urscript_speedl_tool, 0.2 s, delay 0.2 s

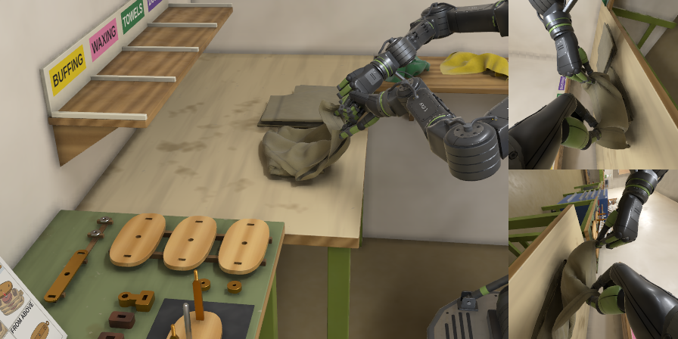R 191 727 1721, -72 68 14, -33 -17 -93, 0, tips 15 43 125, 16 58 126, 7 45 63, -11 43 56, -22 42 51. L 184 719 1572, -71 70 2, 14 17 -97, 0, tips 14 -36 125, 17 -52 126, 6 -45 63, -10 -43 55, -22 -42 51. Base. Camera 855, -2 46 89, 100 4 0

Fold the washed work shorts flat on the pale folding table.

speedl(in_tool([0.156, -0.036, -0.010, -0.02, -0.07, -0.02]), a=5) # right
rq_move(255) # right
set_thumb([0.000, 0.000, 0.000]) # right
set_index([0.000, 0.000, 0.000]) # right
set_middle([0.000, 0.000, 0.000]) # right
set_ring([0.000, 0.000, 0.000]) # right
set_little([0.000, 0.000, 0.000]) # right
speedl(in_tool([0.152, 0.052, 0.001, 0.00, -0.07, 0.03]), a=5) # left
rq_move(254) # left
set_thumb([0.000, 0.000, 0.000]) # left
set_index([0.000, 0.000, 0.000]) # left
set_middle([0.000, 0.000, 0.000]) # left
set_ring([0.000, 0.000, 0.000]) # left
set_little([0.000, 0.000, 0.000]) # left
set_base([0.000, 0.000, 0.00])
